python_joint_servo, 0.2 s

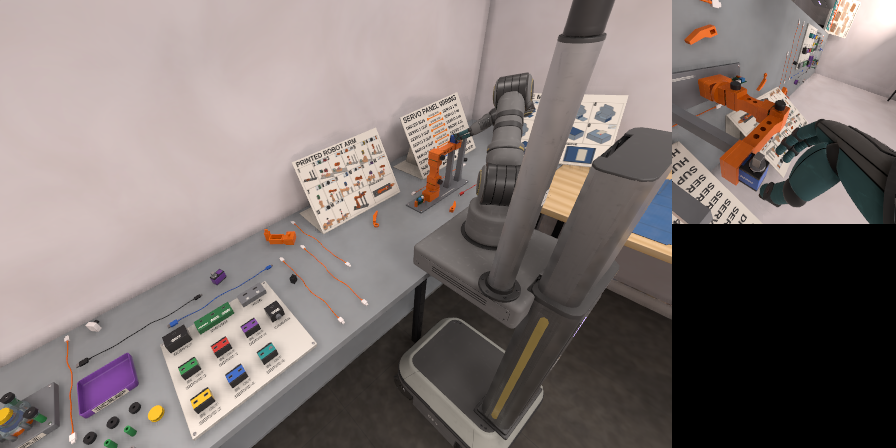R joints 57 46 -16 76 -110 -96 -20, 408 -356 255, 87 -4 -49, 2 100 -4, 37, tips 12 14 105, 20 64 105, 5 64 106. Torso joints 584. Base. Camera -238 698 785, 66 -43 -62, -61 -78 -11
arm.servo_j([0.994, 0.810, -0.275, 1.325, -1.921, -1.674, -0.356])
arm.gripper.move(0.037)
arm.move_thumb(0.012, 0.014, 0.105)
arm.move_index(0.020, 0.064, 0.105)
arm.move_middle(0.005, 0.064, 0.106)
torso.move(0.584)
base.move(0.000, 0.000, 0.000)

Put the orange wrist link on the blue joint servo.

arm.servo_j([0.974, 0.757, -0.276, 1.393, -1.899, -1.643, -0.294])
arm.gripper.move(0.043)
arm.move_thumb(0.012, 0.010, 0.105)
arm.move_index(0.020, 0.068, 0.105)
arm.move_middle(0.005, 0.069, 0.106)
